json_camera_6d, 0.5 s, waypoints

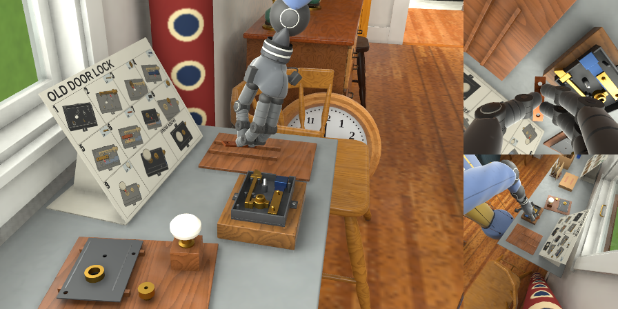R 30 -40 1018, -30 85 42, 45 52 -72, 0, tips 0 -10 177, 15 9 178, -15 9 178. Base. Camera 580, 0 -88 -47
{"arm": {"position": [0.030, -0.040, 1.018], "rotation": [0.839, 0.028, 0.544, 0.452, 0.521, -0.724], "gripper": 0.000, "thumb": [0.000, -0.010, 0.177], "index": [0.015, 0.009, 0.178], "middle": [-0.015, 0.009, 0.178]}, "base": [0.000, 0.000, 0.000]}

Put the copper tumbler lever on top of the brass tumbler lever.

{"arm": {"position": [0.084, 0.027, 0.930], "rotation": [0.297, -0.431, 0.852, 0.954, 0.163, -0.250], "gripper": 0.000, "thumb": [0.000, -0.004, 0.174], "index": [0.015, 0.004, 0.176], "middle": [-0.015, 0.004, 0.176]}, "base": [0.000, 0.000, -0.001]}
